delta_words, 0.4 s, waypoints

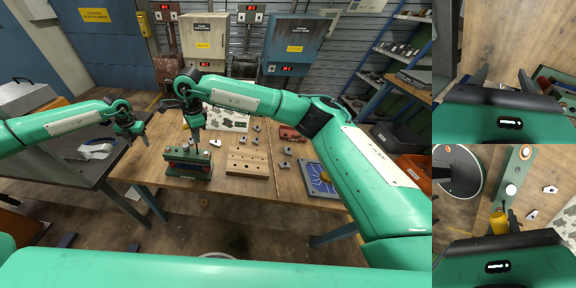R -78 381 403, -1 100 -1, -42 0 91, 19. L -366 493 476, 0 100 0, 100 0 3, 68. Base. Head 3 46. Camera 608, 0 72 70, 100 0 0

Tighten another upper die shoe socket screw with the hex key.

R down 1 cw 23 close 8 L right 0 tipaway 0 B500500500 E505499
